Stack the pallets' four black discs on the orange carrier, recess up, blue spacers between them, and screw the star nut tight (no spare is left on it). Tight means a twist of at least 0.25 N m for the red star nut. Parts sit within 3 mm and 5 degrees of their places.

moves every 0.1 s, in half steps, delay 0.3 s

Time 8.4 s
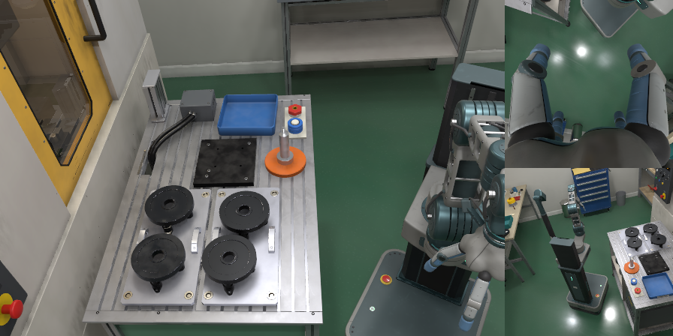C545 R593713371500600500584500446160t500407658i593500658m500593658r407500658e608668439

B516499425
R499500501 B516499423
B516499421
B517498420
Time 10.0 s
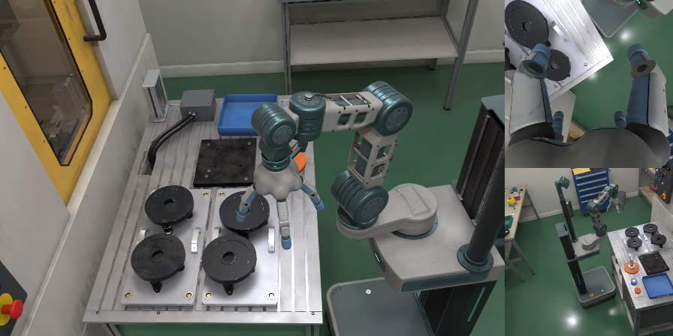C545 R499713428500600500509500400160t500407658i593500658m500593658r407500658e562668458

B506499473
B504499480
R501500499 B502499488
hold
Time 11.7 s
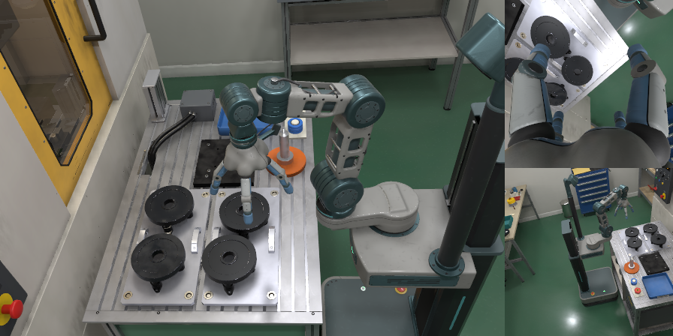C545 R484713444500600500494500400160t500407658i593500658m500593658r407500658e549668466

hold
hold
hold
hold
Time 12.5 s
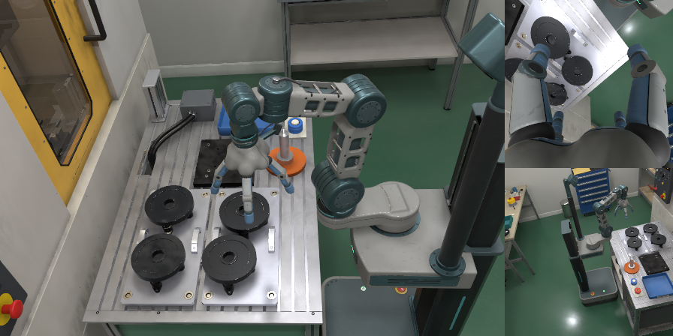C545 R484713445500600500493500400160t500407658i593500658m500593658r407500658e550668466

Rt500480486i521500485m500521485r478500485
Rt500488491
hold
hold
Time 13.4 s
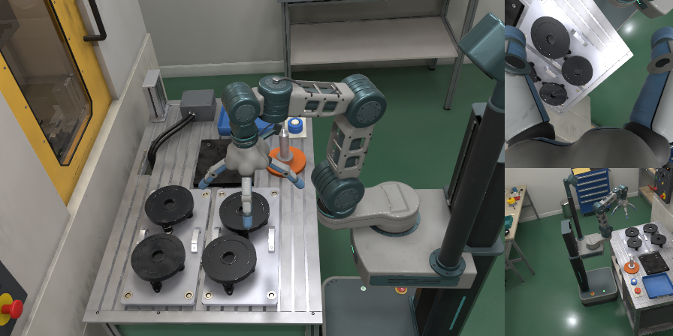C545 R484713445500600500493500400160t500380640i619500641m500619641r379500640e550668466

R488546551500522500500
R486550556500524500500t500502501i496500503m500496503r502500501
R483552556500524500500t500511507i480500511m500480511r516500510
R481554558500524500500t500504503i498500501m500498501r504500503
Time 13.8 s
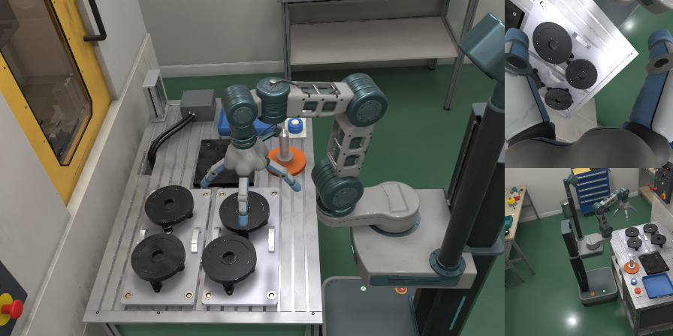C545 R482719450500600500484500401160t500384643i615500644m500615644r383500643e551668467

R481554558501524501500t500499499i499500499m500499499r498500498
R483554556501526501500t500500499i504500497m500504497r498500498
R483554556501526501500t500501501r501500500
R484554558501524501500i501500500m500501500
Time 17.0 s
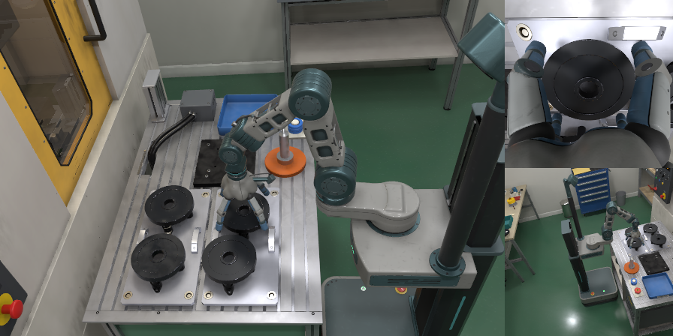C545 R470783487500600500425500433160t500401655i598500655m500598655r402500655e522669477

hold
Rt500507503i495500503m500495503r504500503
hold
Rt500506502i495500502m500495502r506500502
Rt500506501i494500501m500494501r507500501
Rt500501500i495500500
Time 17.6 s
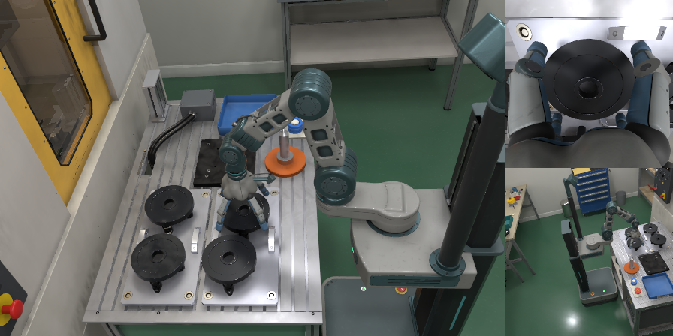C545 R470783487500600500425500433160t500405656i596500656m500596656r403500656e522669477

Rt500499500i495500500m500495500r505500500
Ri501500500m500495500r504500500
Rm500496500r504500500
Rm500496500r499500500
Rt500507502i488500503m500491502r509500502
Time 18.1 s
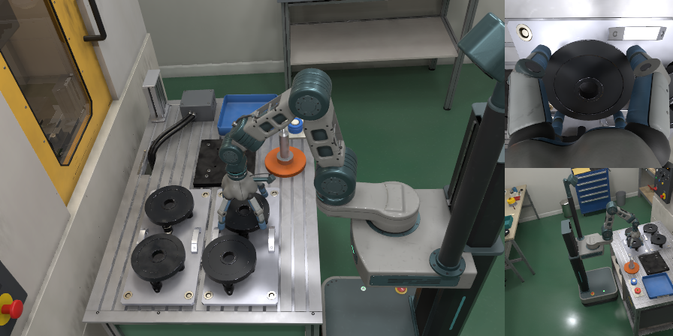C545 R470783487500600500425500433160t500408657i590500657m500588658r412500658e523669477

Rt500521506i467500506m500470505r531500505
Rt500534506i447500504m500449502r552500502
Rt500538505i442500501m500443499r558500499
Rt500537505r557500499
Ri442500501
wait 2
R500496500
R500488500
R500480500
R500472500
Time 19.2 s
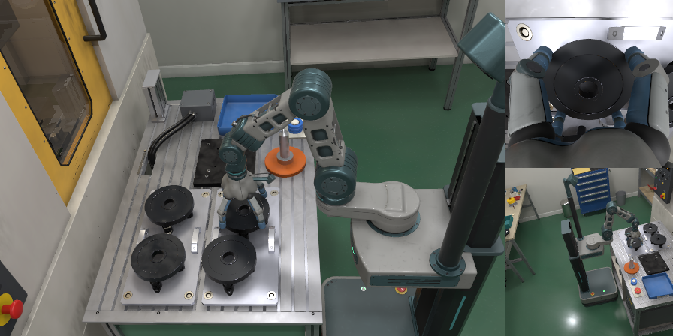C545 R470782487500600500425500433154t500411658i588500658m500584658r416500658e523669477

R500472500500498500500
R500468500
R499470499
R499476499
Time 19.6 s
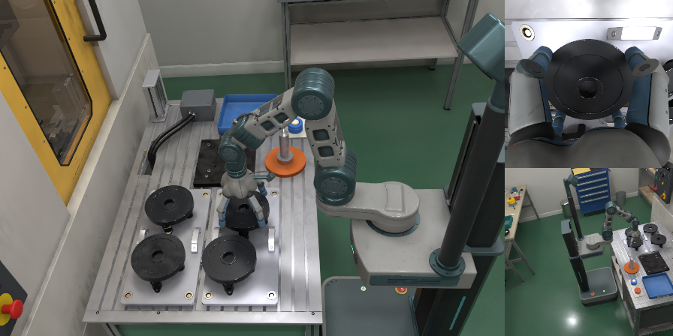C545 R470780487500600500425500433154t500411658i588500658m500584658r416500658e525669477

hold
hold
hold
R504488504i442501501m499443498r557501499
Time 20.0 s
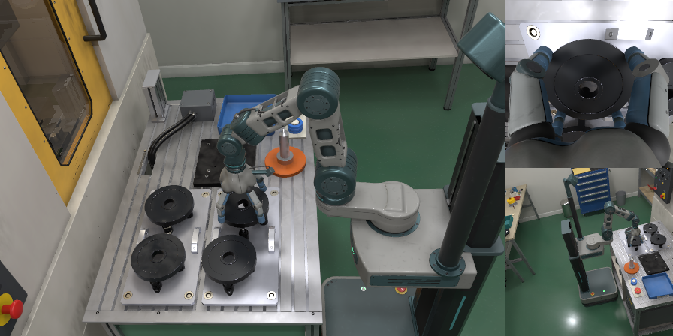C545 R470775487500600500426500433154t500411658i588500658m500584658r416500658e528668476

R507480507i442501501m499443498r557501499
R510468513i442501501m499443498r557501499
R511458517i442502501m499443498r557502499
R514448523i442502501m499443498r557502499
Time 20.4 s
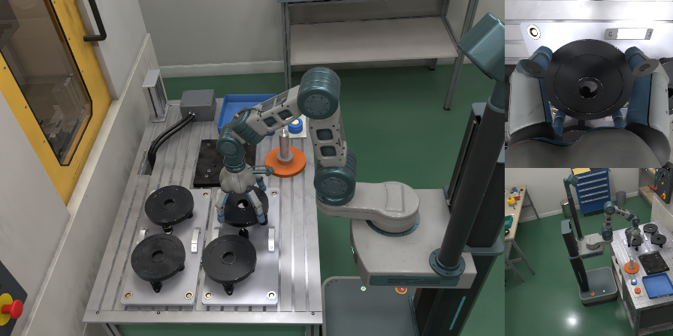C545 R470774487500600500426500433154t500411658i588500658m500584658r416500658e528668476

R515442530i442502501m499443498r557502499
R520440540i442502501m499443498r557502499
R524444547i442502501m499443498r557502499
R528450554i442502501m499443498r557502499
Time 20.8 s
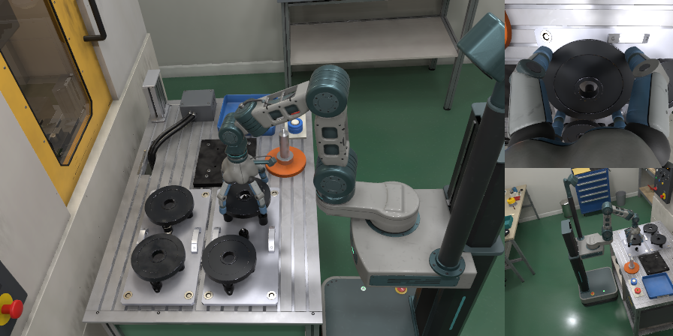C545 R472767491500600500426500433153t500411658i588500658m500584658r416500658e534667477

R529458555501500499500i442502501m499443498r557502499
R531464557i442502501m499443498r557502499
R531466560i442502501m499443498r557502499
R531468562i442502501m499443498r557502499
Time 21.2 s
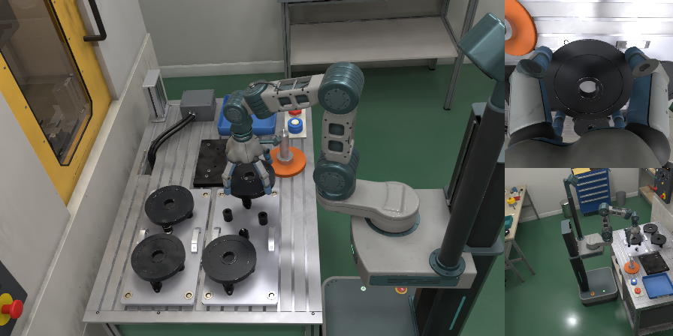C545 R477756501500600499426500433153t500411658i588500658m500584658r416500658e542667479

R532470564501502501500i442502501m499443498r557502499
R534474562i442502501m498443498r557502499
R535478561i442503501m498443498r557503499
R534486562i442503501m498443498r557503499
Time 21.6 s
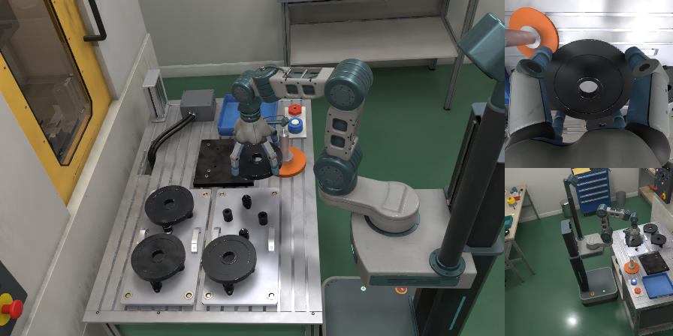C545 R484749514500600500426500433153t500411658i588500658m500584658r416500658e546667482

R534492562i442503501m498443498r557503499e498500518
R535494564i442503501m498443498r557503499
R535494564i442503501m498443498r557503499
R535494567i442503501m498443498r557503499
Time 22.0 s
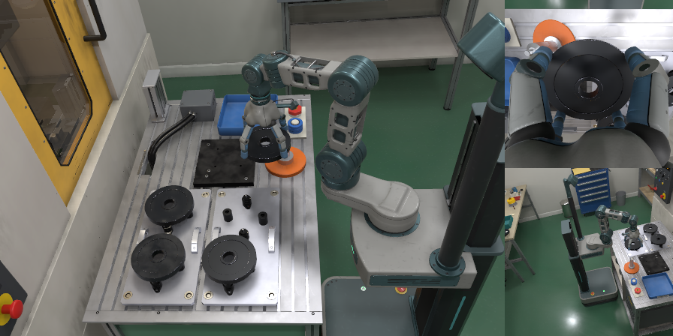C545 R491746527499600500426500433153t500411658i588500658m500584658r416500658e549667486

R535494567i442503501m498443498r557503499
R532496561i442503501m498443498r557503499
R529502552i442503501m498443498r557503499
R522514537i442503501m498443498r557503499
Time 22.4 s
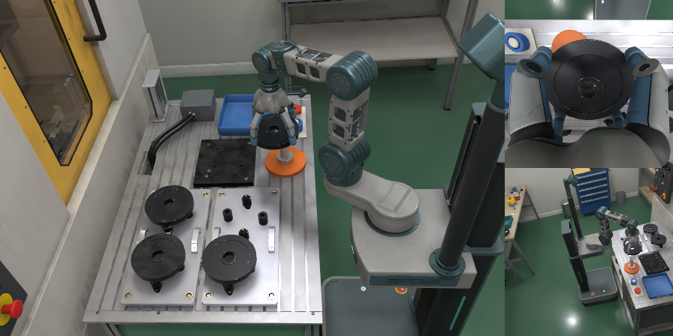C545 R498746542500600500426500433153t500411658i588500658m500584658r416500658e549667491

R514522523i442503501m498443498r557503499
R507520510i442503501m498443498r557503499
R503512503i442504501m498443498r557503499
R501504499i442504501m498443498r557503499
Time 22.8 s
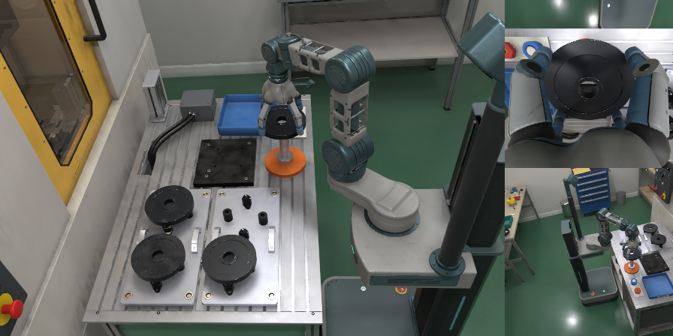C545 R504748553500600500426500433153t500411658i588500658m500584658r416500658e548667498

Ri442504501m498443498r557504499
Ri442504501m498443498r557504499
Ri442504501m498443498r557504499
Ri442504501m498443498r557504499
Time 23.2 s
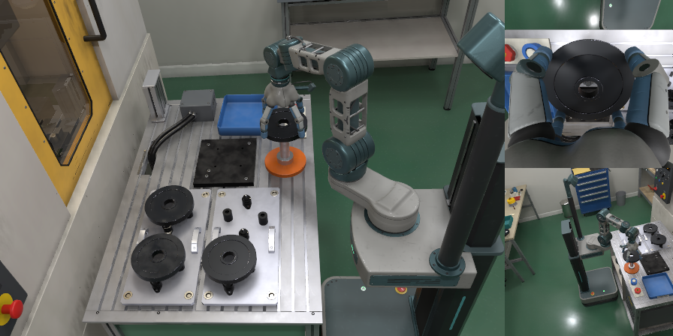C545 R505752555500600500426500433153t500411658i588500658m500584658r416500658e548667499

Ri442504501m498443498r557504499
Ri442504501m498443498r557504499
R500494500i442504501m498443498r557504499
R500496500i442504501m498443498r557504498
R500498500i442504501m498443498r557504498
R499500499i443504501m498443498r557504499
R499502499i442504501m498443498r557504499
R499504499i442504501m498443498r557504499
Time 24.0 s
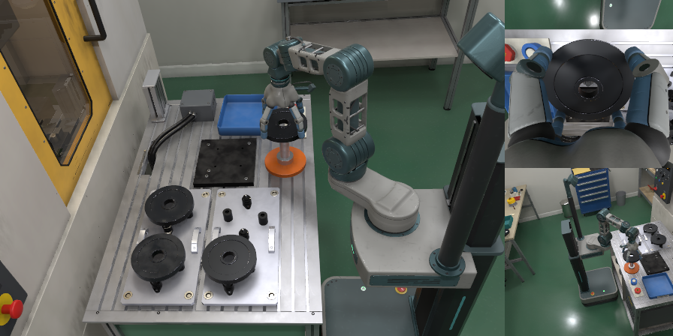C545 R505752555500600500426500433153t500411658i588500658m500584658r416500658e548667499

R500504500i443504501m498442498r557504498
R500504500i443504501m498442498r557504498
R501504501i443504501m498442498r557504499
R501506501i443504501m498442498r557504499
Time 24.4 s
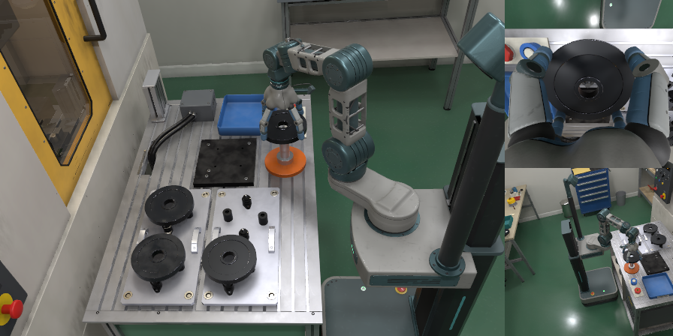C545 R505754554500600500426500433153t500411658i588500658m500584658r416500658e547667500

R500506500i443504501m497442498r557504498
R500506500i443504501m497442498r557504498
R500504500i443504501m497442498r557504498
R500504500i443504502m497442498r557504499
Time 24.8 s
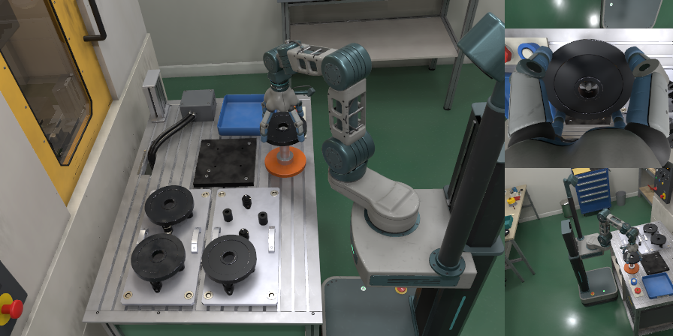C545 R505757555500600500426500433153t500411658i588500658m500583658r416500658e547667501

R501506499i443504502m497442498r557504499
R501506499i443504502m497442498r557504499
R501506499t499536505i443505501m497442498r557504498
R501506499i443505501m497442498r557504498
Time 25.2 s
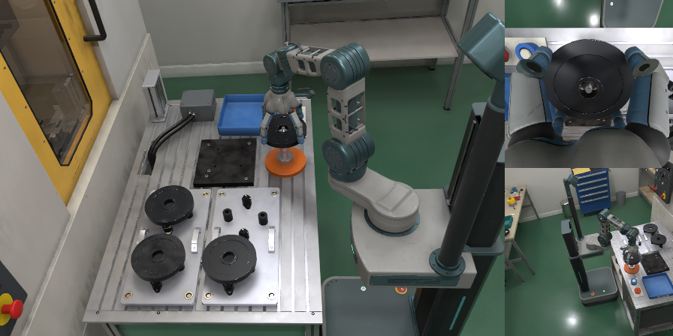C545 R505759555500600500426500433153t500411658i588500658m500583658r416500658e546667501

R501506499i443505501m497442498r557505498
R500506500i443505501m497442498r557505498
R500506500t499535505i443505501m497442498r557505498
R500506500t499535505i443505501m497442498r557505498
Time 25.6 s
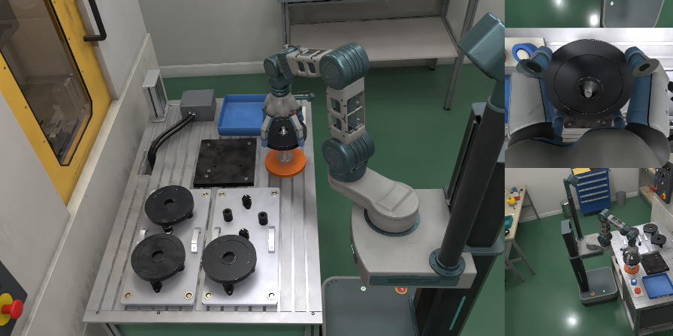C545 R505762555500600500426500433153t500411658i588500658m500583658r416500658e546667502

R501504499i443505502m497442498r557505499
R501504499i443505502m497442498r557505499
R500506500t499535505i443505501m497442498r557505498
R500506500t499535505i443505501m497442498r558505498
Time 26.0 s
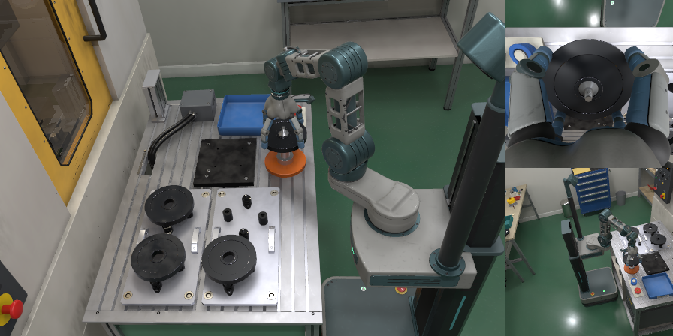C545 R505764555500600500426500433153t500411658i588500658m500583658r416500658e545668503

R500506500t499535505i443505501m497442498r557505498
R500504500i443505502m497442498r557505499
R500504500i443505502m497442498r557505499
R501504499t499535505i443505501m497442498r558505498
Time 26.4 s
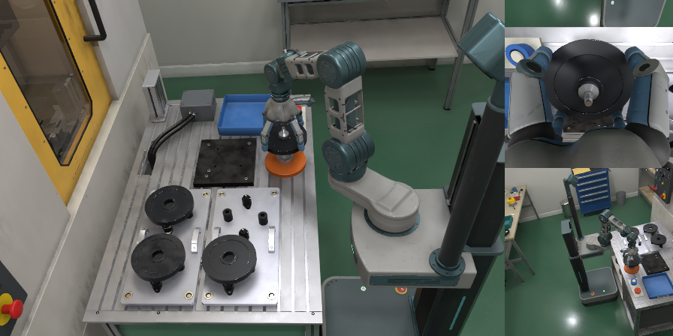C545 R505767555500600500426500433153t500411658i588500658m500583658r416500658e544668504

R501506499t499535505i443505501m497442498r558505498
R500506500t499535505i443505501m497443498r557505498
R500506500i443505502m497443498r557505499
R500506500i443505502m497442498r557505499
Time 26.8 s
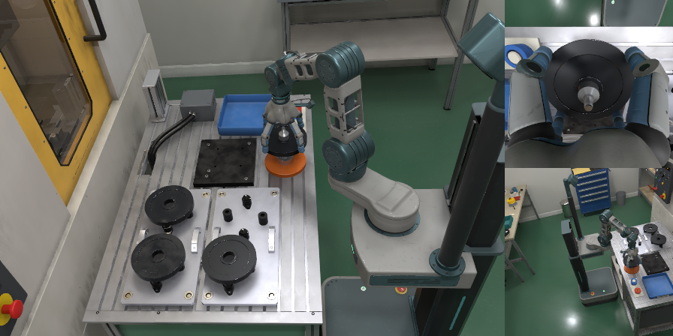C545 R505769555500600500426500433153t500411658i588500658m500583658r416500658e543668505

R499506499i443505502m497442498r558505499
R499504499t499535505i443505501m497442498r558505498
R500504497i443505501m497442498r558505498
R500506497t499535506i443505502m497442498r557505499
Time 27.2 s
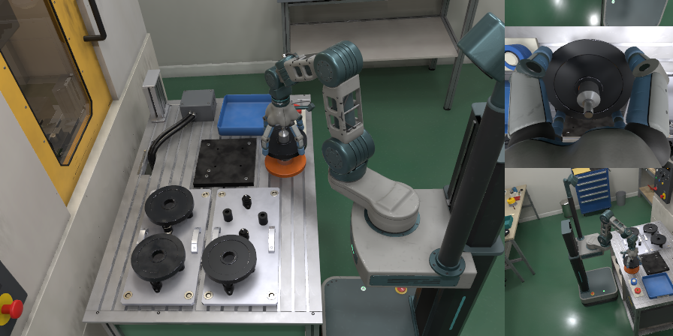C545 R505772555500600500426500433153t500411658i588500658m500583658r416500658e543668506

R500506500t499535506i443505502m497443498r557505499
R500504500i443505502m497442498r557505499
R500504500i443505502m497442498r558505499
R500506500i443505502m497442498r558505499
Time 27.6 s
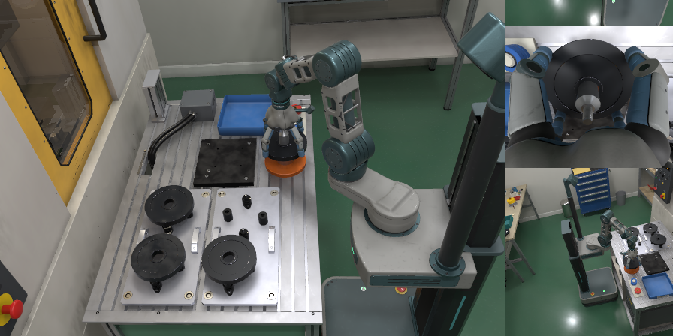C545 R505774555500600500426500433154t500411658i588500658m500583658r416500658e542668507

R500506500i443505502m497442498r558505499
R500506497t499535505i443505501m497443498r558505498
R500504497t499535505i443505501m497443498r557505498
R500504500t499535506i443506502m497442498r557505499
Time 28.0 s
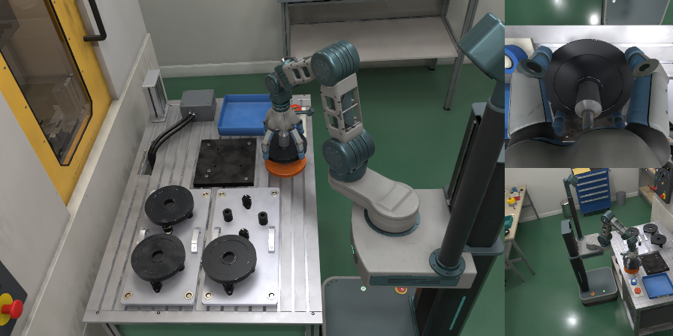C545 R505777555500600500426500433154t500411658i588500658m500583658r416500658e541669508

R500504500t499535506i443506502m497442498r557505499
R500504500t499535505i443506501m497443498r558505498
R500500500t499535505i443506501m497443498r558505498
R500498500t499535506i443506502m497442498r558506499
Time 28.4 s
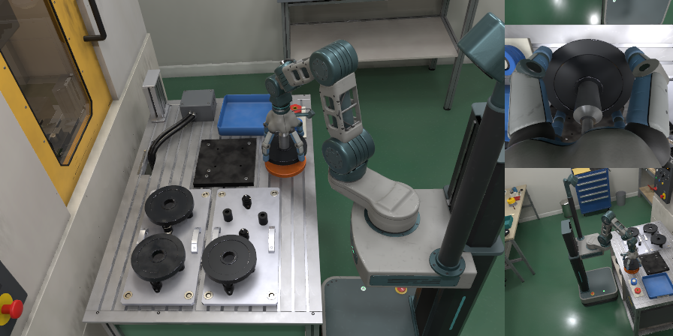C545 R505779555500600500426500433154t500411658i588500658m500583658r416500658e540669509

R501498499t499535506i443506502m497443498r557506499
R501498499t499535505i443506501m497443498r557506498
R501496499499500499500t499535505i443506501m497443498r557506498
Rt499535506i443506502m497442498r558506499
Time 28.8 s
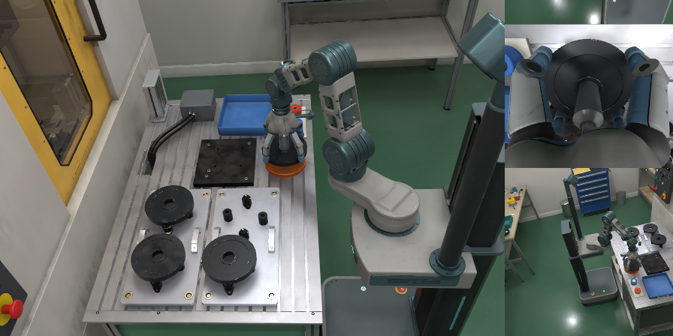C545 R505780555500600500426500433153t500411658i588500658m500583658r416500658e539669510

Rt499535505i444506501m497443498r557506498
Rt499535506i444506502m497443499r557506499
Rt499534506i444506502m497443499r557506499
Rt499534505i444506501m497443498r558506498
R500496500t499535505i444506501m497443498r558506498
Rt499535506i444506502m497443498r557506499
R500496500t499534506i444506502m497444499r557506499
R501496499t499534506i444506502m497444499r557506499
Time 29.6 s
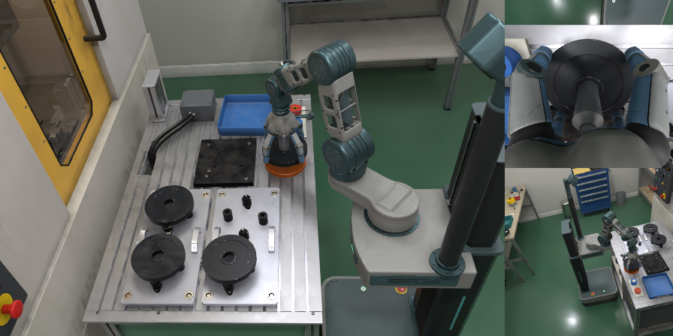C545 R505781555500600500426500433154t500411658i588500658m500583658r416500658e539670511

R501498499t499534505i444506501m497443498r558506498
Rt499534506i444506502m497442498r558506499
R500496500t499534506i444506502m497443498r557506499
R500496500t499534505i444506501m497443498r557506498
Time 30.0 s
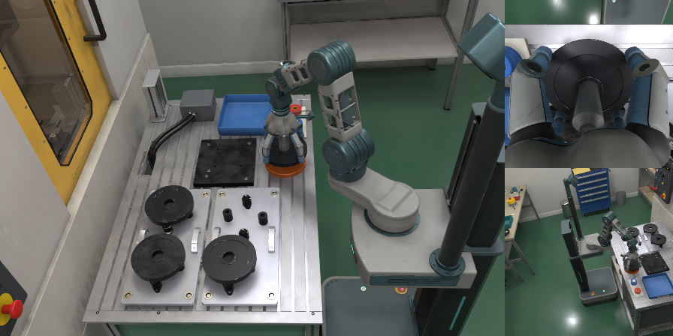C545 R505781555500600500426500433154t500411658i588500658m500583658r416500658e539670511

R500498500t499534505i444506501m497443498r558506498
R501498499t499534506i444506502m497443498r558506499
Rt499534506i444506502m497444499r557506499
R501496499t499534506i444506502m497444499r557506499
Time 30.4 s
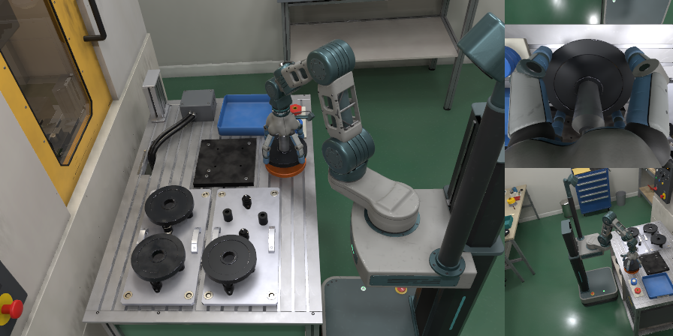C545 R505782555500600500426500433154t500411658i588500658m500583658r416500658e538670511

R500498500t499534506i444506502m496443498r558506499
Rt499534506i444506502m496442498r558506499
R500496500t499534506i444506502m496443498r557506499
R500494500t499534506i444506502m496443498r557506499
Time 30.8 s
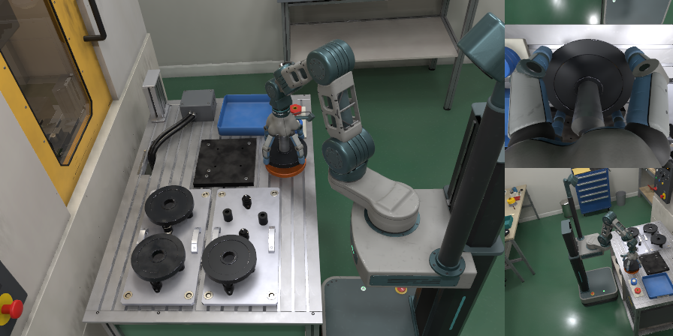C545 R505782555500600500426500433154t500411658i588500658m500583658r416500658e538670512

Rt499534505i444506501m496443498r558506498
Rt499534505i444506501m496443498r558506498
Rt499534506i444506502m496443498r557506499
Rt499534506i444506502m496444499r557506499
Rt499534506i444507502m496444499r557506499
Rt499532506i447507503m496447500r554506500
Rt499531506i448507503m496449500r552507500
Rt499525505i458507504m496458502r543507502
Rt499520505i465507505m496465503r536507503
R500500500t499510503i482503504m498482503r518503503
Rt500501500i499500500m500499500r501500500
Rt500498500i502500500m500502500r498500500
Rt500496499i504500500m500504500r496500500
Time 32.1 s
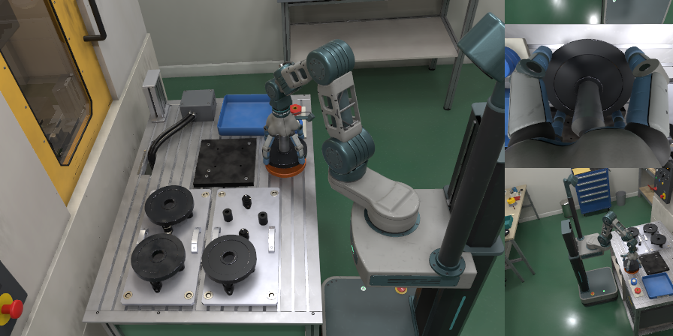C545 R505782555500600500426500433154t500410658i588500658m500584658r415500658e538670512

Rt500496499m500509499r492500499
Ri504500499m500508499r493500499
Rt500499500
Rm500503500r497500500
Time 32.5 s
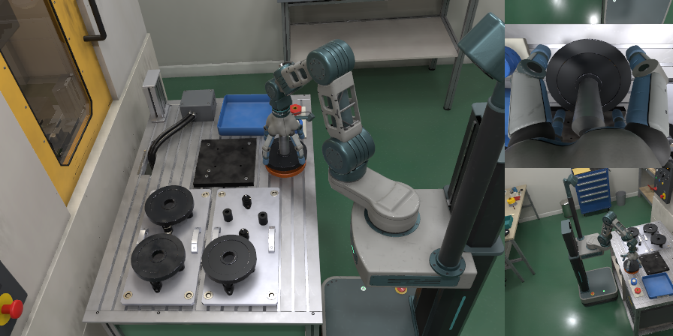C545 R505782555500600500426500433160t500407657i591500658m500587658r412500658e538670512

Rm500501500
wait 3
R501496499
R501488499r501500500
R500476500
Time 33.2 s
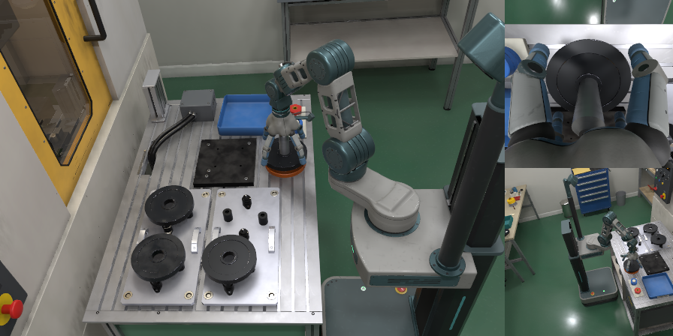C545 R505782555500600500426500433160t500406657i594500657m500594657r405500657e538670512

R497464500t500503501i497500501m500497501r503500501
R499454501t500508503i486500505m500487504r513500504
R500446500t500504500i494500500m500495500r505500500
R503440500t500503499i497500499m500498499
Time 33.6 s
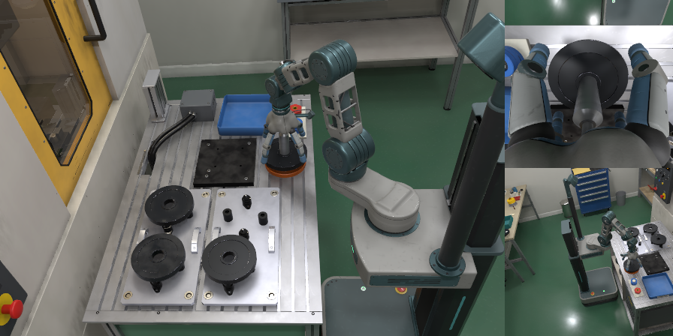C545 R505779555500600500426500433160t500406657i594500657m500594657r406500657e539669510

R503438503t500501499i501500498m500501498r499500498
R507440513t500504499i497500499m500498499r502500499
R510442524t500504500i496500500m500496500r504500500
R511452537t500504500i496500500m500496500r504500500
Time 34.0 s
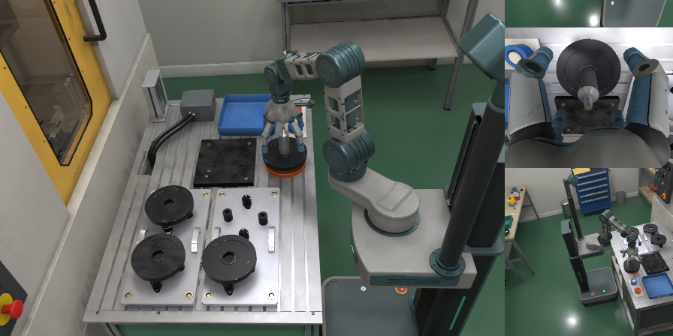C545 R505767555500600500426500433156t500412658i587500658m500587658r413500658e544668505

R512462547t500505500i496500500m500496500r504500500
R514474557i496500500m500496500r504500500
R517486562t500505500i496500500m500491500r509500500
R518494564t500504500i496500500m500496500r508500500
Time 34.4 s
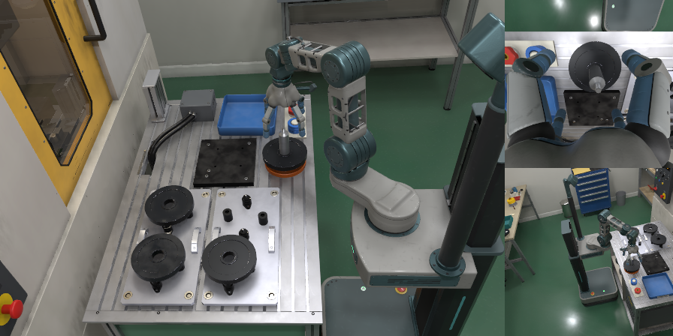C545 R507755561500600500426500433148t500417658i582500658m500583658r417500658e547667504

R517500562t500510500i491500500m500492500r508500500
R515502564t500504500i496500500m500497500r503500500
R515504564t500504500i492500500m500491500r503500500
R518508561t500504500i496500500m500497500r503500500
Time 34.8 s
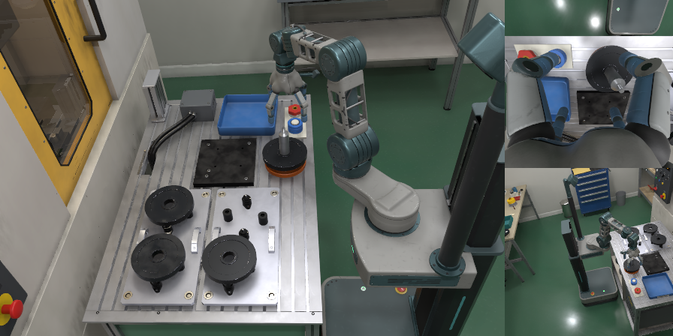C545 R511752574500600499426500433134t500423658i577500658m500577658r425500658e546669513

R518516558t500510500i491500500m500492500r509500500
R515528552t500505500m500494500r507500500
R511540545t500513500i479500499m500478499r521500499
R511550534t500505500i496500500m500497500r503500500
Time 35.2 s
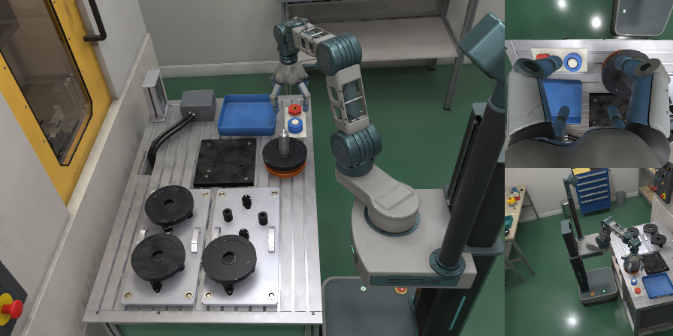C545 R514753587500600499426500433121t500430658i570500658m500570658r429500658e545672524

R508556523t500504500i496500500m500496500r504500500
R506558511t500502499i497500499m500496499r503500499
R503556503t500509499i484500498m500483498r516500498
R500548500t500505500i495500500m500495500r505500500
